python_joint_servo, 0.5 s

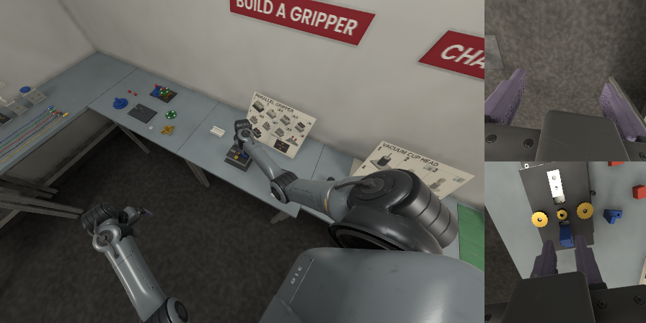R joints 22 6 19 65 20 -87 -50, 520 -437 1023, 1 0 -100, 17 -98 0, 26. L joints 28 -4 -7 70 0 -99 7, 587 174 1116, 0 0 -100, 0 -100 0, 94. Torso joints 738. Base. Camera 200 -49 1851, 29 -35 -89, -77 -64 0
right.servo_j([0.382, 0.111, 0.323, 1.129, 0.349, -1.512, -0.865])
right.gripper.move(0.026)
left.servo_j([0.497, -0.063, -0.117, 1.230, 0.004, -1.731, 0.128])
left.gripper.move(0.094)
torso.move(0.738)
base.move(0.000, 0.000, 0.000)

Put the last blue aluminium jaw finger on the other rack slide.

right.servo_j([0.380, 0.113, 0.321, 1.137, 0.351, -1.522, -0.865])
left.servo_j([0.495, -0.063, -0.118, 1.232, 0.005, -1.732, 0.129])
base.move(-0.004, -0.005, 0.012)
